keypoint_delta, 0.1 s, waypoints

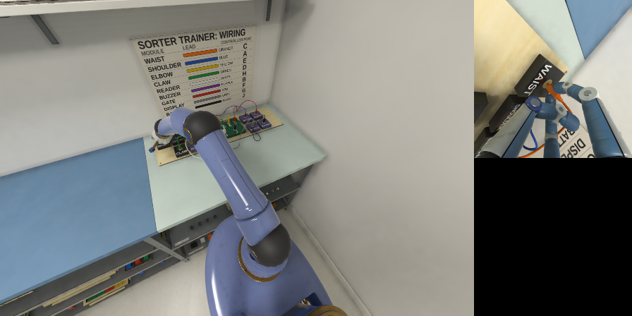R -417 604 640, -46 73 51, -46 -69 57, 18, tips 0 28 101, 12 1 144, -10 1 143. Base. Camera 654, 0 77 64, 100 0 0

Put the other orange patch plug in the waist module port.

R500512499494489509507510493t500500500i485496492m514496492 B500500500
